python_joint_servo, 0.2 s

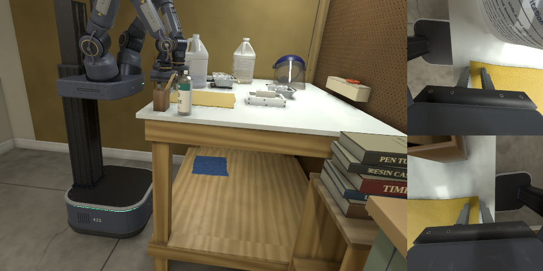R joints -4 30 -8 123 -33 31 118, 374 -221 875, 0 0 -100, -100 2 0, 25. L joints -34 43 -12 116 -19 31 130, 379 54 875, 1 0 -100, 100 -2 1, 26. Torso joints 537. Camera 660 -1302 1124, -8 93 -35, 99 11 6
right.servo_j([-0.065, 0.525, -0.131, 2.140, -0.580, 0.536, 2.056])
right.gripper.move(0.025)
left.servo_j([-0.596, 0.755, -0.217, 2.016, -0.332, 0.543, 2.275])
left.gripper.move(0.026)
torso.move(0.537)

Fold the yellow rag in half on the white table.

right.servo_j([-0.062, 0.528, -0.132, 2.140, -0.580, 0.533, 2.055])
right.gripper.move(0.015)
left.servo_j([-0.586, 0.759, -0.211, 2.010, -0.328, 0.552, 2.267])
left.gripper.move(0.016)
